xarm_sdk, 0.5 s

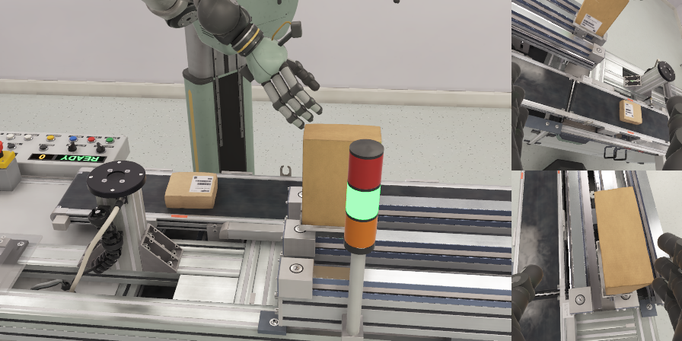R 727 -354 374, 52 49 -70, 67 -74 -2, 104, tips 0 -60 146, 23 61 147, 0 61 147, -23 61 147. L 461 105 443, 49 -72 -49, -58 -69 43, 126, tips 0 76 145, 23 -74 147, 0 -74 147, -23 -74 147. Camera 1530 -1091 931, -67 50 -55, 62 79 -3
right.set_servo_cartesian([727.0, -354.5, 373.7, -178.7, -45.4, 41.3])
right.set_gripper_position(701)
right.move_thumb(0.0, -60.5, 145.6)
right.move_index(23.0, 61.2, 146.8)
right.move_middle(0.0, 61.2, 146.8)
right.move_ring(-23.0, 61.2, 146.8)
left.set_servo_cartesian([461.0, 105.5, 443.5, 138.6, -49.4, -6.4])
left.set_gripper_position(850)
left.move_thumb(0.0, 75.8, 144.9)
left.move_index(23.0, -74.1, 146.5)
left.move_middle(0.0, -74.1, 146.5)
left.move_ring(-23.0, -74.1, 146.5)

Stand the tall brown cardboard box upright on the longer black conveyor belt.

right.set_servo_cartesian([775.3, -360.2, 382.4, -179.3, -42.7, 45.4])
right.set_gripper_position(620)
right.move_thumb(0.0, -52.4, 146.0)
right.move_index(23.0, 53.2, 146.7)
right.move_middle(0.0, 53.2, 146.7)
right.move_ring(-23.0, 53.2, 146.7)
left.set_servo_cartesian([460.7, 106.1, 443.9, 138.5, -49.5, -6.4])
